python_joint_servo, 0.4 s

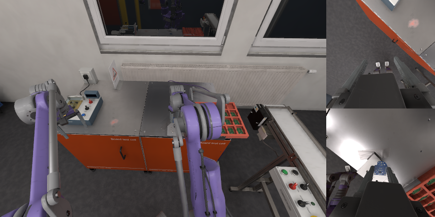R joints 37 30 117 5 82 -32, 401 -509 64, 0 0 -100, -9 -100 0, 37. L joints -17 41 75 -3 81 17, 587 -10 227, 0 0 -100, 0 -100 0, 80. Torso joints 255. Camera 18 -55 791, 50 -47 -73, -68 -73 0
right.servo_j([0.640, 0.532, 2.049, 0.095, 1.439, -0.555])
right.gripper.move(0.037)
left.servo_j([-0.300, 0.714, 1.314, -0.048, 1.418, 0.303])
left.gripper.move(0.080)
torso.move(0.255)

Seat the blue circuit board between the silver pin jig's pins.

right.servo_j([0.636, 0.476, 2.156, 0.094, 1.442, 0.062])
right.gripper.move(0.027)
